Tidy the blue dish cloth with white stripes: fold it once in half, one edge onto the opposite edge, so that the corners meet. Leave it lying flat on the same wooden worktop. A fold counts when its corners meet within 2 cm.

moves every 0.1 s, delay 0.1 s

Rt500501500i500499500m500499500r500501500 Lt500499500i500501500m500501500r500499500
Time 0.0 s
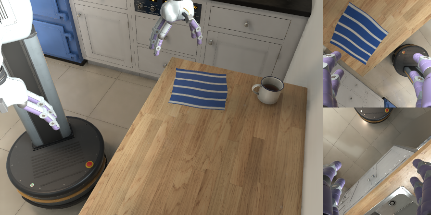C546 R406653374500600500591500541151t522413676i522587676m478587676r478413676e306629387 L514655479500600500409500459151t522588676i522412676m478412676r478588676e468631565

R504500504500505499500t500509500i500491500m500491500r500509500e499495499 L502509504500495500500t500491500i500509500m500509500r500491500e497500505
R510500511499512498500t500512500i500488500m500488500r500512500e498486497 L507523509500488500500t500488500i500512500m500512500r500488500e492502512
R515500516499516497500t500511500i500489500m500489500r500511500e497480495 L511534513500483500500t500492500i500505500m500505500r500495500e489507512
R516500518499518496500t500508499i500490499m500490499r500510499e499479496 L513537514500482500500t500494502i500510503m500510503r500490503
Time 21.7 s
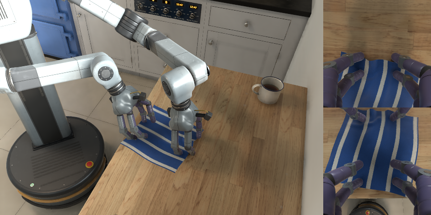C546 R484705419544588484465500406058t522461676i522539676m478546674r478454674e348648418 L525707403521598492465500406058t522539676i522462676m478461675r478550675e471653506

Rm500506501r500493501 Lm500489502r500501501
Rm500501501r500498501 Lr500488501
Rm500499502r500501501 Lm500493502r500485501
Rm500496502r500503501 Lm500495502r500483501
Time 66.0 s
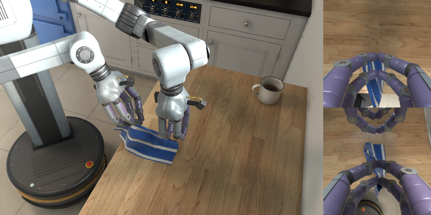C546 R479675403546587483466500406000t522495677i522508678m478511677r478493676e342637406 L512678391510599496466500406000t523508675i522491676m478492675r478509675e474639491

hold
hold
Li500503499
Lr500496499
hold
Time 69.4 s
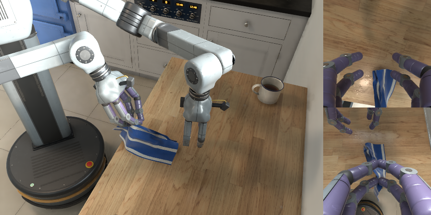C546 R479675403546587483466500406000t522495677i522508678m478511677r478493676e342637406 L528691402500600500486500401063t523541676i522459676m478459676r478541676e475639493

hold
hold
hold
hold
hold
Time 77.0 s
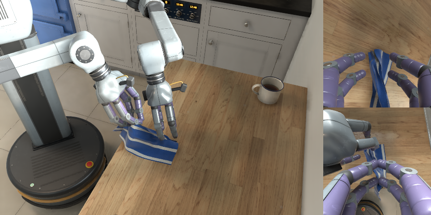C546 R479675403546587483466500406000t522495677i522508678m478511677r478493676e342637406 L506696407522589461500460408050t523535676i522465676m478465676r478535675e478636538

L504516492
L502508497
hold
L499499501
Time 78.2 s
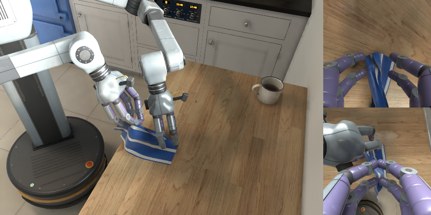C546 R479675403546587483466500406000t522495677i522508678m478511677r478493676e342637406 L507702404521589460500460409051t523535676i522465676m478465676r478535675e477641535

hold
hold
hold
hold
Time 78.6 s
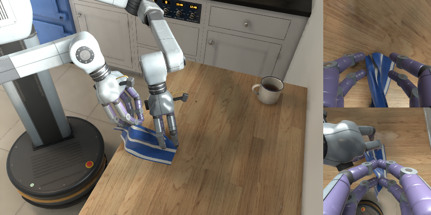C546 R479675403546587483466500406000t522495677i522508678m478511677r478493676e342637406 L507702404521589460500460409051t523535676i522465676m478465676r478535675e477641535

hold
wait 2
Lt500498500i500503500m500502500r500498500
Lt500495500i500505500m500505500r500496500
Li500505500
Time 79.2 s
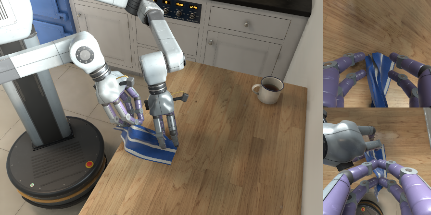C546 R479675403546587483466500406000t522495677i522508678m478511677r478493676e342637406 L507702404521589461500460409050t523535676i522465676m478465676r478535675e477641535

Lt500495500i500505500m500505500r500496500
Lt500495500i500505500m500505500r500496500
Lt500495500i500505500m500505500r500496500
Lt500495500i500505500m500505500r500496500
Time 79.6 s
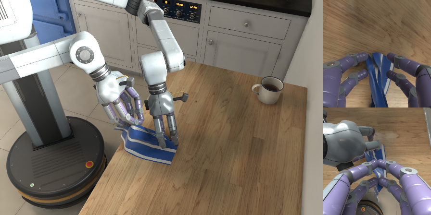C546 R479675403546587483466500406000t522495677i522508678m478511677r478493676e342637406 L507702404521589461500460409037t523528676i522471676m478471676r478530675e477641535

Lt500495500i500505500m500505500r500496500
Lt500495500i500505500m500505500r500496500
Lt500495500i500505500m500505500r500496500
Lt500495500i500505500m500505500r500496500
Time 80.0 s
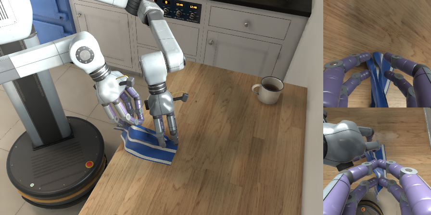C546 R479675403546587483466500406000t522495677i522508678m478511677r478493676e342637406 L507702404521589461500460409025t523522676i522477676m478477676r478525675e477641535

Lt500495500i500505500m500505500r500496501
Lt500495500i500505500m500505500r500496501
Lt500495500i500505500m500505500r500496500
Lt500495500i500505500m500505500r500494500
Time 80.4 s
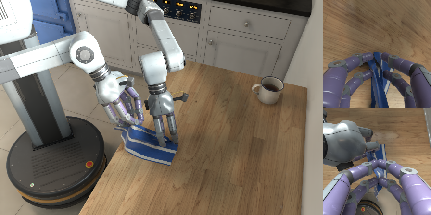C546 R479675403546587483466500406000t522495677i522508678m478511677r478493676e342637406 L507702404521589461500460409013t523516676i522483676m478482676r478521676e477641535

Lt500495500i500505500m500505500r500494500
Lt500495500i500505500m500505500r500495500
Lt499495500i500505500m500505500r500494500
Lt499495500i500505500m500505500r500494500
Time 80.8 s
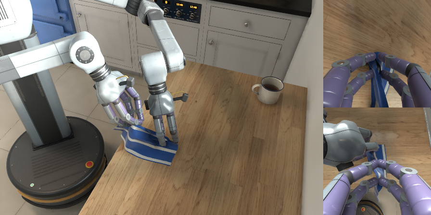C546 R479675403546587483466500406000t522495677i522508678m478511677r478493676e342637406 L507702404521589461500460409002t523509676i522488676m478488676r478515676e477641535

Lt500495500i500506500m500505500r500494500
Lt500495500i500506500m500505500r500494500
Li500508499m500506499r500493499
Lm500507499r500492499
Lt500495498i500507497m500506498r500494498
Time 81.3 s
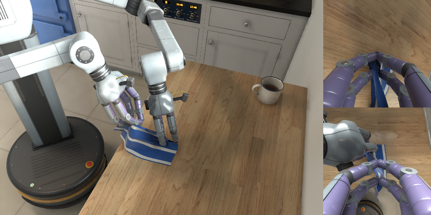C546 R479675403546587483466500406000t522495677i522508678m478511677r478493676e342637406 L507702404521589461500460409000t522506678i522491678m478491678r478510678e477641535

Lt500487494i500518491m500517492r500483492
Lt500478489i500530484m500529484r500471484
L499499501t500471483i500540474m500540475r500460475
hold
hold
Li500540475m500539475
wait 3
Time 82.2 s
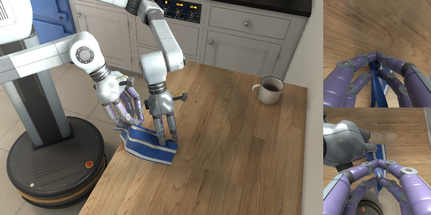C546 R479675403546587483466500406000t522495677i522508678m478511677r478493676e342637406 L507702404521589461500460409000t522504677i522492678m478492677r478510678e477640535

hold
hold
hold
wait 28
L503495496502502499500
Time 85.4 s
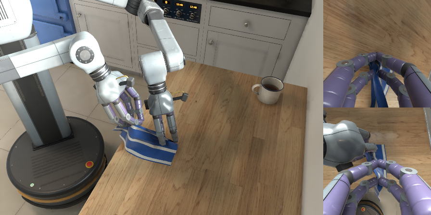C546 R479675403546587483466500406000t522495677i522508678m478511677r478493676e342637406 L507702404521589461500460409000t522504677i522492678m478492677r478510678e477640535

L506489492506504498500
L509481487509507497500
L511475483512509495500
L509471482513510494500
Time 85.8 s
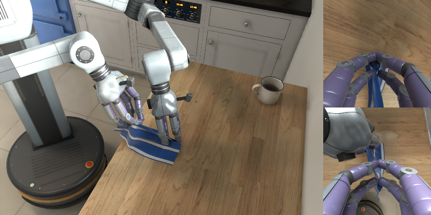C546 R479675403546587483466500406000t522495677i522508678m478511677r478493676e342637406 L511696400521592468491469405000t522504677i522492678m478492677r478510678e477642528

L506469482513510493500
L504468483513510492500
L501469485512510492500
L499475488509509493500
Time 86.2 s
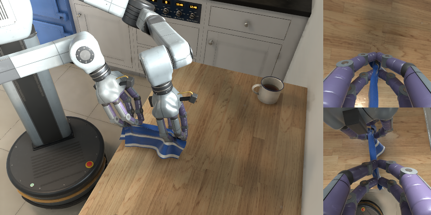C546 R479675403546587483466500406000t522495677i522508678m478511677r478493676e342637406 L513683393527595483474490404000t522504677i522492678m478492677r478510678e478641509

L498482492507507494500
L499491496
hold
L500500500
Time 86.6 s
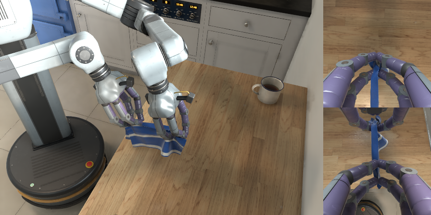C546 R479675403546587483466500406000t522495677i522508678m478511677r478493676e342637406 L513677390532594488466500406000t522504677i522492678m478492677r478510678e477638501

hold
hold
hold
hold
hold
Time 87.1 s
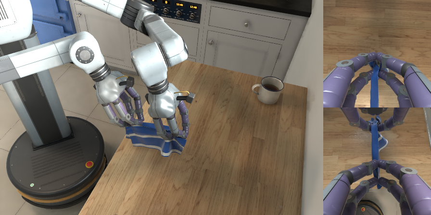C546 R479675403546587483466500406000t522495677i522508678m478511677r478493676e342637406 L513677390532594488466500406000t522504677i522492678m478492677r478510678e477638501

hold
hold
hold
hold
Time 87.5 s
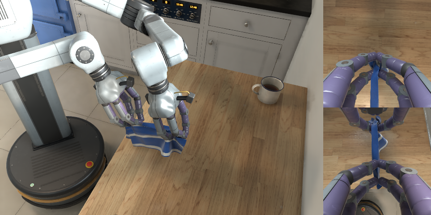C546 R479675403546587483466500406000t522495677i522508678m478511677r478493676e342637406 L513677390532594488466500406000t522504677i522492678m478492677r478510678e477638501

hold
hold
hold
hold
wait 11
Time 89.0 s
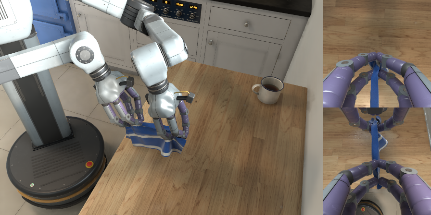C546 R479675403546587483466500406000t522495677i522508678m478511677r478493676e342637406 L513677390532594488466500406000t522504677i522492678m478492677r478510678e477638501

hold
hold
hold
hold
hold
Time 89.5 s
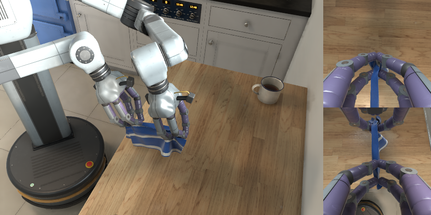C546 R479675403546587483466500406000t522495677i522508678m478511677r478493676e342637406 L513677390532594488466500406000t522504677i522492678m478492677r478510678e477638501

hold
hold
hold
hold
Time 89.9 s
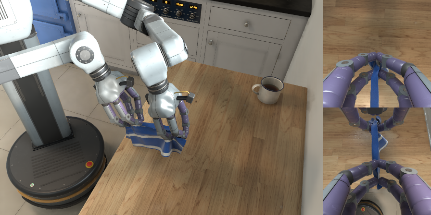C546 R479675403546587483466500406000t522495677i522508678m478511677r478493676e342637406 L513677390532594488466500406000t522504677i522492678m478492677r478510678e477638501

hold
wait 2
R496499489 L496499489
R491499477 L491498477
R486499464 L486498465
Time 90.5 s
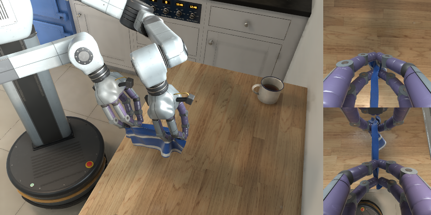C546 R478675400546587483466499406000t522495677i522508678m478511677r478493676e341637405 L512676387532594488466499406000t522504677i522492678m478492677r478510678e477638499

R484499458 L483499458
R483499457e484496488 L483499457
R485500461e485495489 L485499460
R489500471 L489500470e489490473
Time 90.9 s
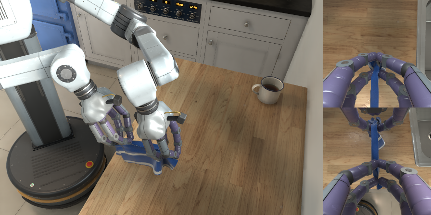C546 R471675382546587483466500406000t522495677i522508678m478511677r478493676e335636401 L506676369531594489466500406000t522504677i522492678m478492677r478510678e471636482

R493502482 L493502482e494492484
R499505497 L500504498e500500501
R504508512498500501500 L504508512497501500500e508507518
R509512526494500502500 L510513525494500502500e515513536
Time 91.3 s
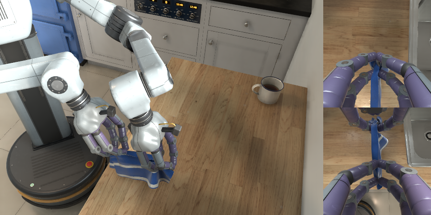C546 R469677376546587483466500406000t522495677i522508678m478511677r478493676e332636399 L503678364532594488466500406000t522504677i522492678m478492677r478510678e468634475

R513516534492500503500 L513517534492500503500e517516548
R514520538490500503500 L514520538491500504500
R514522538489501504500 L514522538490500504500
R513525537489501504500m500462477 L514525537489500505500
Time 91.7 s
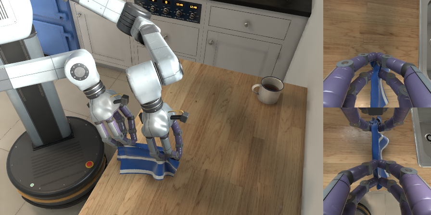C546 R474684391542586472466486407000t522495677i522508678m478511677r478493676e337638403 L509686378528593477466487407000t522504677i522492678m478492677r478510678e475640494

R512526535490500503500 L513526535489500505500
R511526532490499503500 L512526532490500504500
R510525527491500503500e519503520 L510525528491501504500
R507521521494500502500 L508522522494501503500
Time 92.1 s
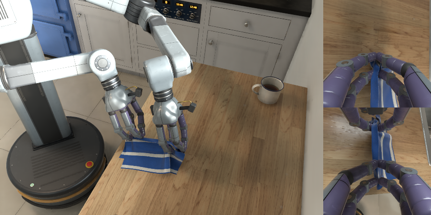C546 R479696405537583459467470410000t522495677i522508678m478511677r478493676e347641412 L514697392523590462467470410000t522504677i522492678m478492677r478510678e478641519

R505516515497500501500 L505517515497500501500
R502509508 L503509507
hold
R499500500
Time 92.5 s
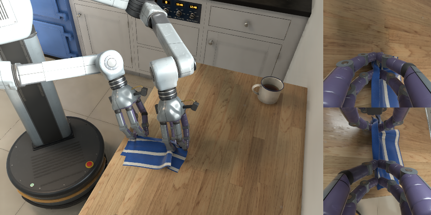C546 R481702410536582455468466412000t522495677i522508678m478511677r478493676e352642418 L516703397521588458468466412000t522504677i522492678m478492677r478510678e478640528

hold
hold
hold
hold
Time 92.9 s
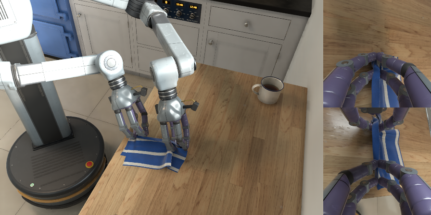C546 R481702410536582455468466412000t522495677i522508678m478511677r478493676e352642418 L516703397521588458468466412000t522504677i522492678m478492677r478510678e478640528

L499500500
hold
hold
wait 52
R501499503502500499500
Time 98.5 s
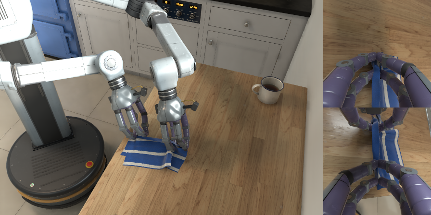C546 R481702410536582455468466412000t522495677i522508678m478511677r478493676e352642418 L516703397521588458468466412000t522504677i522492678m478492677r478510678e478640528

R503499506504500498500
R504499508506500498500
R504499509507500498500
R504500508506500498500
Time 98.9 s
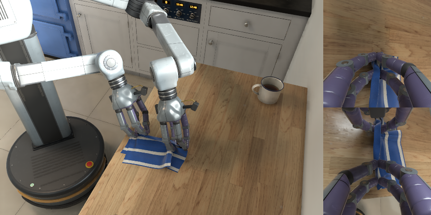C546 R483701412538583460467472410000t522495677i522508678m478511677r478493676e351643418 L516703397521588458468466412000t522504677i522492678m478492677r478510678e478640528

R503500506505500498500
R501499504
hold
hold
